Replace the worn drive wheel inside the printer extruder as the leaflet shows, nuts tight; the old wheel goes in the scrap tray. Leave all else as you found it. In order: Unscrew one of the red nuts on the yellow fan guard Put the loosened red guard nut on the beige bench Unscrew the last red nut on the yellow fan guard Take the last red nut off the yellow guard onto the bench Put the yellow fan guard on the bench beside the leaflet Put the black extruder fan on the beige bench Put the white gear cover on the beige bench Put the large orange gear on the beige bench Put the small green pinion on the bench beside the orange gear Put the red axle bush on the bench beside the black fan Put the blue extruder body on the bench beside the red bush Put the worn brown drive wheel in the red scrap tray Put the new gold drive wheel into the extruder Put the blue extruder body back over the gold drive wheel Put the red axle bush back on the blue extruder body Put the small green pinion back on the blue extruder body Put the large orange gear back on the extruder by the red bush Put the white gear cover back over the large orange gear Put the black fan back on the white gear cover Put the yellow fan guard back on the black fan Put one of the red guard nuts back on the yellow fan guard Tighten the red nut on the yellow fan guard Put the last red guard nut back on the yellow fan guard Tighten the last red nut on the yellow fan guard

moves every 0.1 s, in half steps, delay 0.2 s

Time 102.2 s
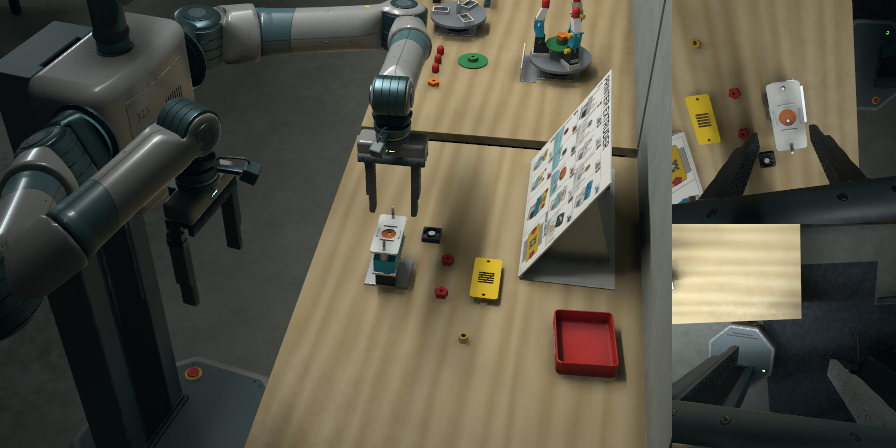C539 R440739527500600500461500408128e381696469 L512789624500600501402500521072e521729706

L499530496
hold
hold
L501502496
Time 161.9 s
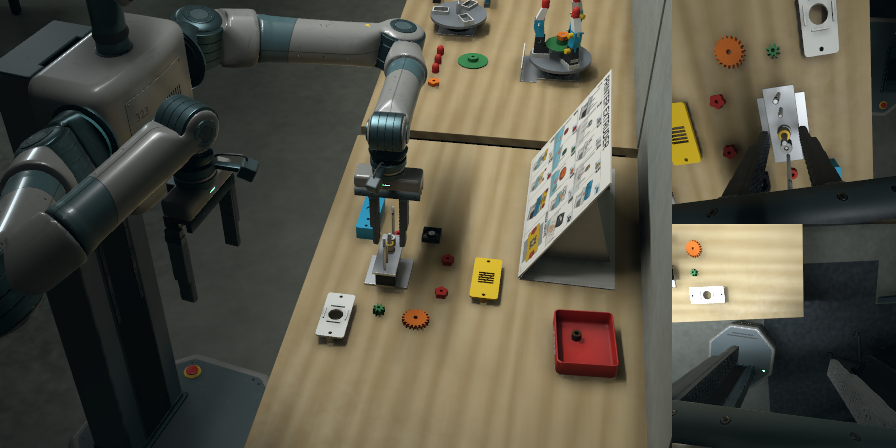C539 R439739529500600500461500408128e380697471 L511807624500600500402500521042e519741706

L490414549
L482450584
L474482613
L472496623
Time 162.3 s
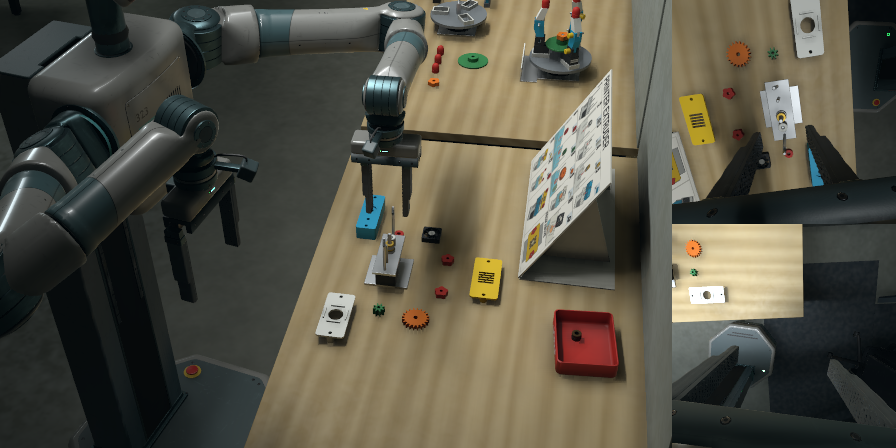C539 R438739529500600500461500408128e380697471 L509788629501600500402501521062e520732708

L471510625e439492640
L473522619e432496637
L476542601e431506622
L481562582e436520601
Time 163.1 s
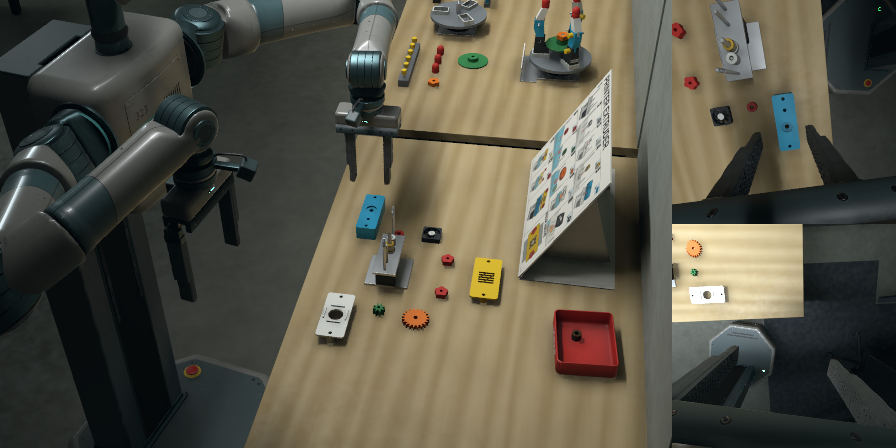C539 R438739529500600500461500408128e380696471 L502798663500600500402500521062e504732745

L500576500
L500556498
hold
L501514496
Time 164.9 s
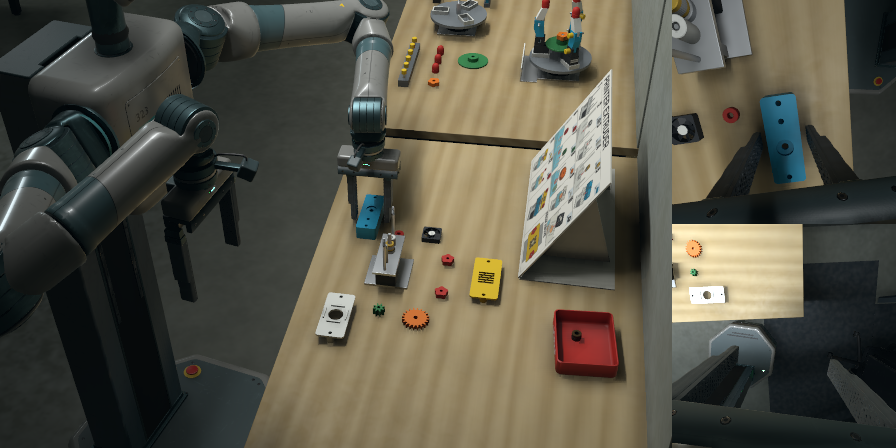C539 R439739529500600500461500408128e380697471 L502824665500600500402500521062e501745746

L500502498500500500469
hold
hold
hold
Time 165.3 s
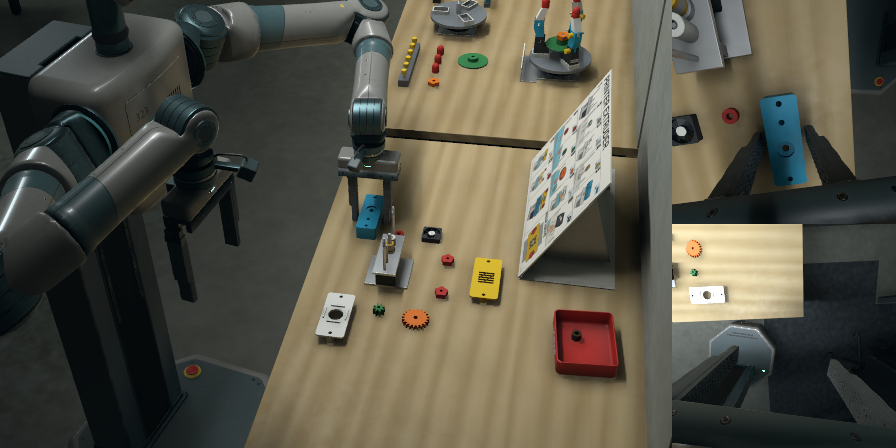C539 R438739529500600500461500408128e380697471 L502825665500600500402500521045e501745746

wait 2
L500488498
L500472498
L501440496
L501414496
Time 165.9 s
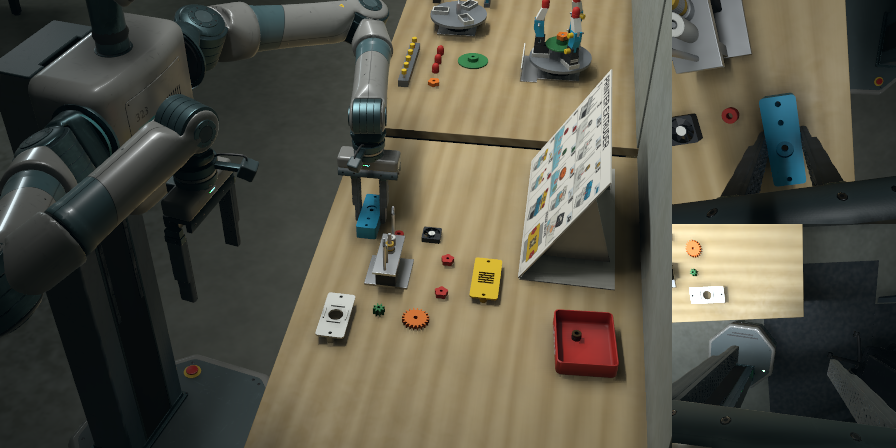C539 R439739529500600500461500408128e380697471 L502824665500600500402500521043e501745747

L501394496
L501388494
L502386490502500502500e507440506
L506388481
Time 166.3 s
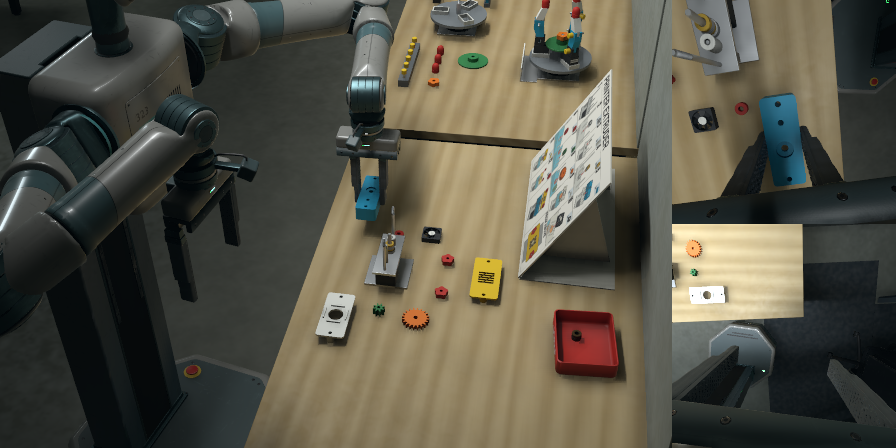C539 R438739529500600500461500408128e380697471 L501809665501600500402501521043e501740747

L511398457
L515412432
L521438400
L526462377
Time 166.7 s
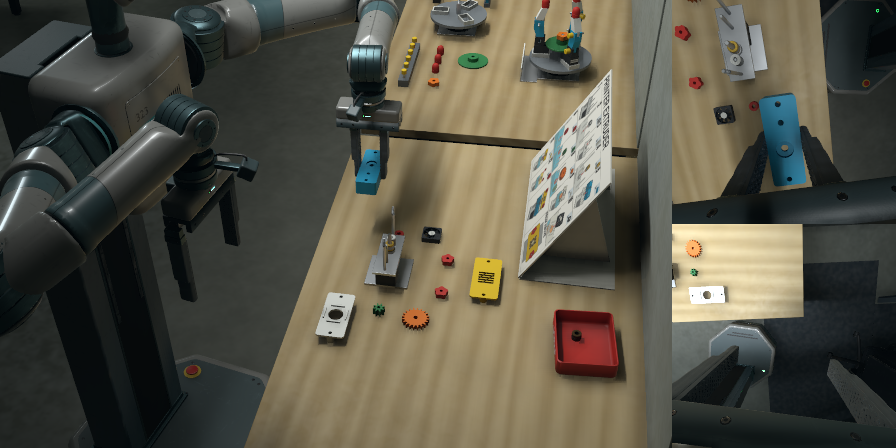C539 R438739529500600500461500408128e380697471 L502791661500600500402500521043e505730745

L529484365
L530496361
L528506369
L525514383
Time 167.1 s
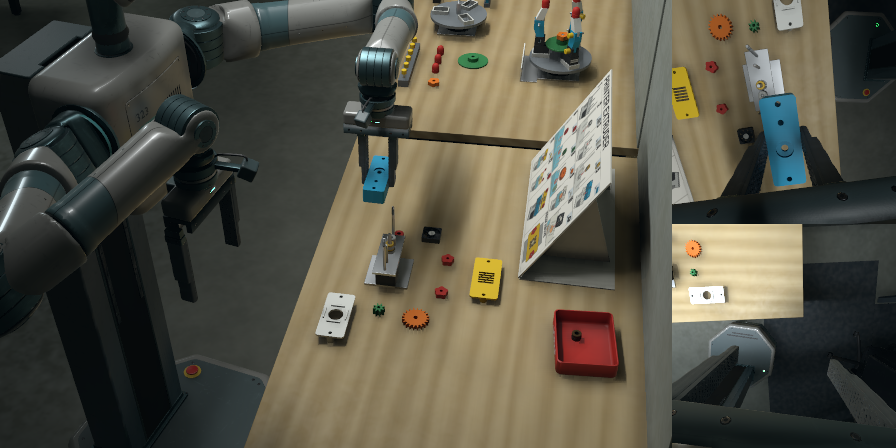C539 R439739529500600500461500408128e380697471 L506784641499600501402499521043e516728725

L518526416
L510532451
L506526481
hold
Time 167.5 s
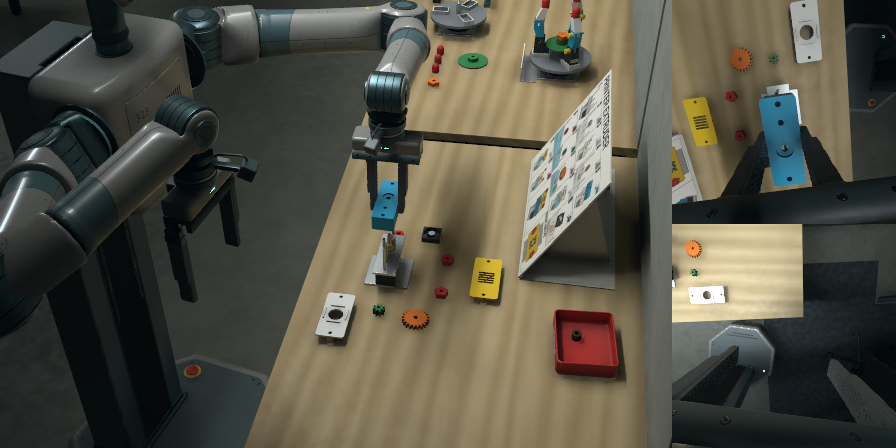C539 R439739529500600500461500408128e380697471 L510786623499600501402499521043e521729705

L500506498
hold
L501502496
hold
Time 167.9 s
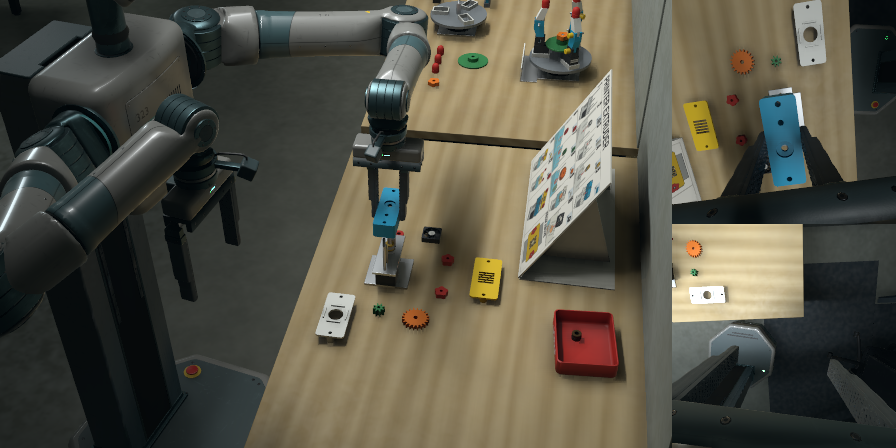C539 R439739529500600500461500408128e380697471 L510789622500600500402500521043e521731703

hold
L501504496500498500500
L499506496
L499510496
L500514498
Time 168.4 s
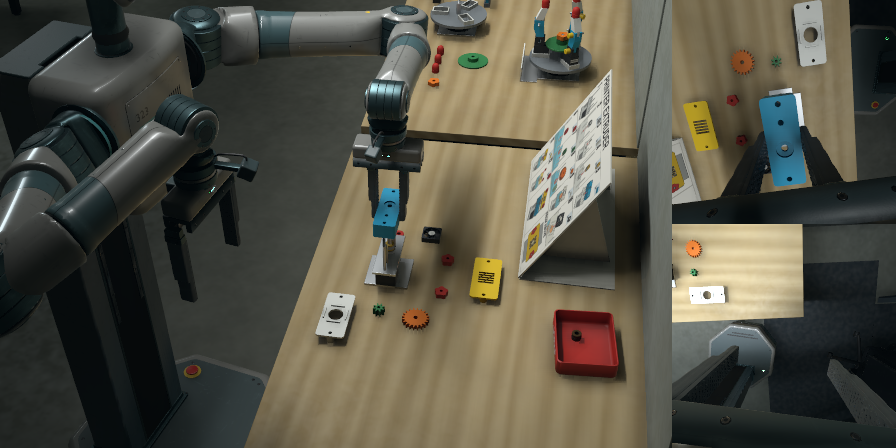C539 R439739529500600500461500408128e380697471 L510789622500600500402500521043e521732703

L500516498
L500520498
L501520496e497504516
L501524496
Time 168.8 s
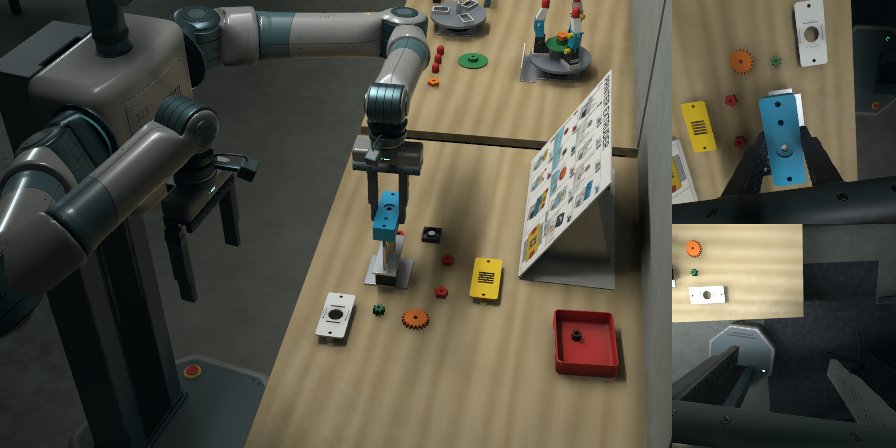C539 R438739529500600500461500408128e380697471 L510791622500600500402500520043e521733703

L502524498
L500522498
L502518498
L503514497
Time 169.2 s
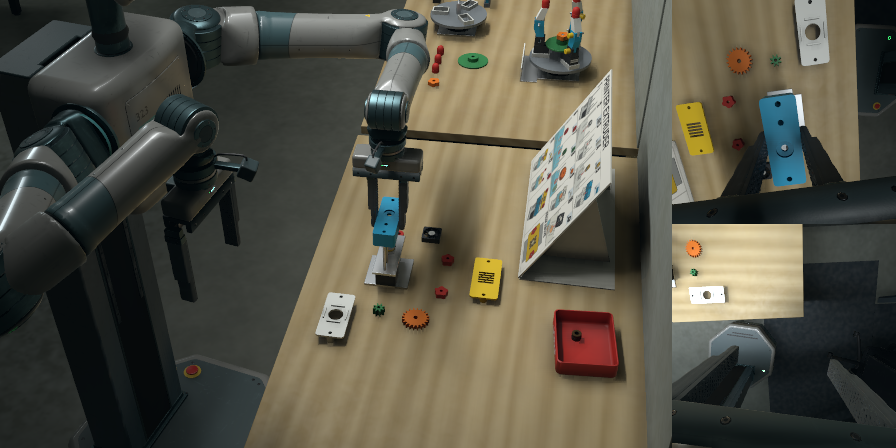C539 R438739529500600500461500408128e380696471 L510795622500600500402500520043e521734703

hold
hold
hold
L501510496
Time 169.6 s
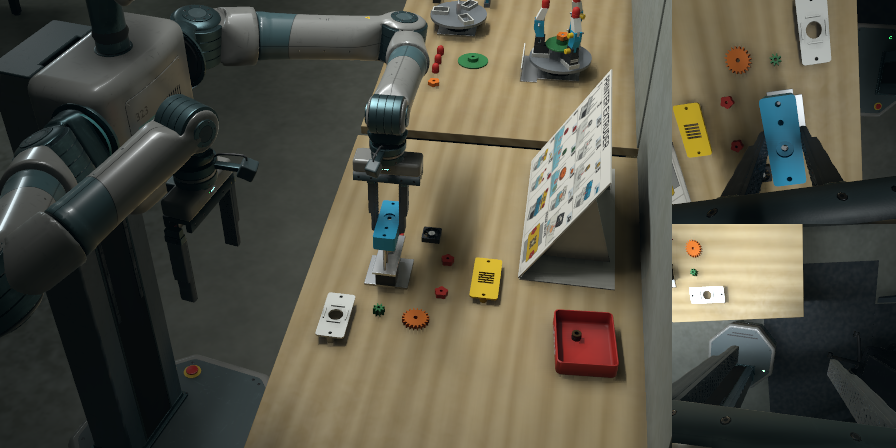C539 R438739529500600500461500408128e380696471 L510797622500600500402500520043e521735704

L500518498
L500532498
L500540498
L501546496
L503548497
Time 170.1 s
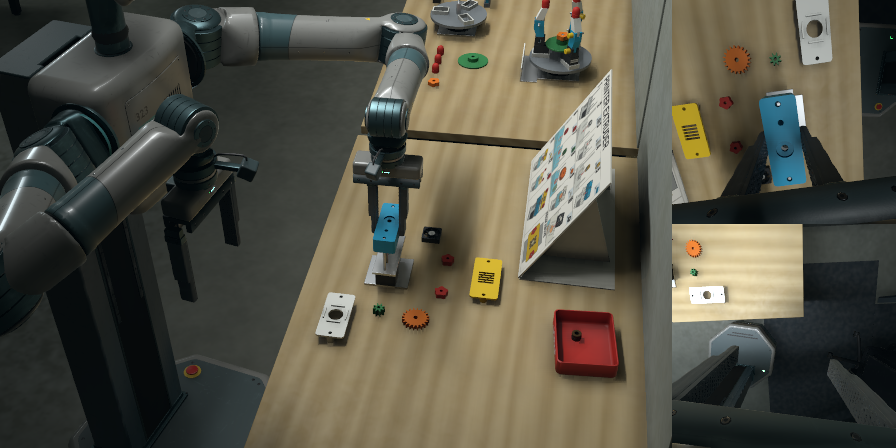C539 R439739529500600500461500408128e380696471 L510799622500600500402500520043e520737704

L501548496
L502546498
L502536498
L501526496
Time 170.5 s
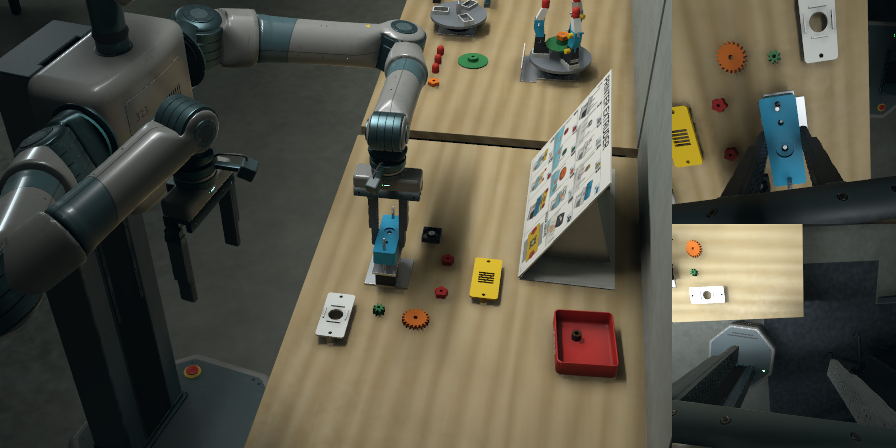C539 R438739529500600500461500408128e380696471 L510807622500600500402500520043e520741704

L501514496
hold
hold
L500504498500500500500
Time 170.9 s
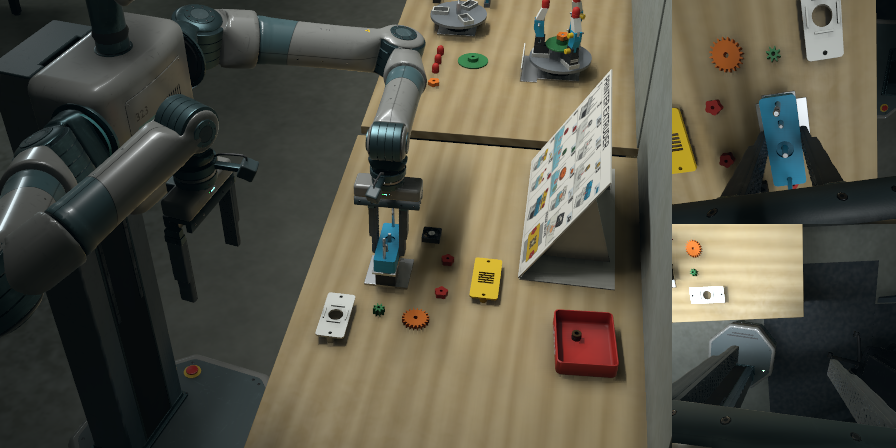C539 R438739529500600500461500408128e380696471 L510811622500600500402500520043e519744704

hold
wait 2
L501506496500500500519
hold
hold
